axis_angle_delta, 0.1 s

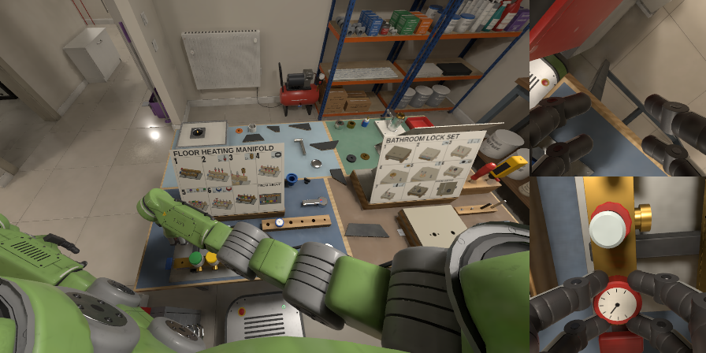R 397 279 85, 0 0 -100, -100 6 0, 13, tips 19 -14 145, 18 15 145, -18 14 145, -18 -14 145. L 297 558 211, 0 0 -100, 72 69 0, 40, tips 18 28 147, 18 -28 146, -18 -28 146, -18 28 147. Base. Head -6 54. Camera 105 -4 844, 58 -6 -81, -10 -99 0

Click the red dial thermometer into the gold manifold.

right position: 0.0 0.0 0.0; gripper: 1.7; thumb: 0.0 -0.3 0.0; index: 0.0 0.2 0.1; middle: 0.0 0.3 0.0; ring: 0.0 -0.3 0.0
left position: 0.0 0.0 0.0; rotation: 0.79 0.58 -0.22 0.1; gripper: 4.0; thumb: 0.0 0.0 0.0; index: 0.0 0.0 0.0; middle: 0.0 0.0 0.0; ring: 0.0 0.0 0.0
base: 0.0 0.0 0.0
